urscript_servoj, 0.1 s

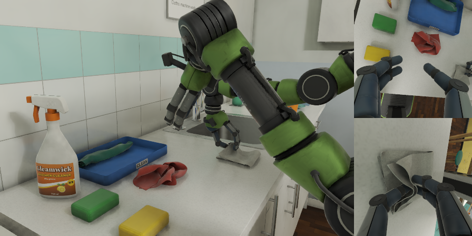R joints 5 44 48 1 -90 169, 632 -284 36, -61 -6 -79, -79 -8 61, 0, tips 0 -8 143, 12 6 145, -12 6 145. L joints -1 19 119 45 -97 115, 610 116 232, 45 -12 -88, 13 -97 20, 40, tips 0 29 146, 12 -28 146, -12 -28 147. Torso joints 694. Base. Camera 277 647 381, 53 -82 -24, -84 -54 1
servoj([0.0879, 0.7711, 0.8361, 0.0091, -1.5673, 2.9528]) # right
rq_move(255) # right
set_thumb([0.000, -0.008, 0.143]) # right
set_index([0.012, 0.006, 0.145]) # right
set_middle([-0.012, 0.006, 0.145]) # right
servoj([-0.0218, 0.3393, 2.0792, 0.7920, -1.6867, 2.0047]) # left
rq_move(175) # left
set_thumb([0.000, 0.029, 0.146]) # left
set_index([0.012, -0.028, 0.146]) # left
set_middle([-0.012, -0.028, 0.147]) # left
set_torso([0.694])
set_base([0.000, 0.000, 0.0000])

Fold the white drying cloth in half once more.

servoj([0.0870, 0.7866, 0.7813, 0.0091, -1.5261, 2.9533]) # right
set_thumb([0.000, -0.003, 0.141]) # right
set_index([0.012, 0.002, 0.143]) # right
set_middle([-0.012, 0.002, 0.143]) # right
rq_move(174) # left
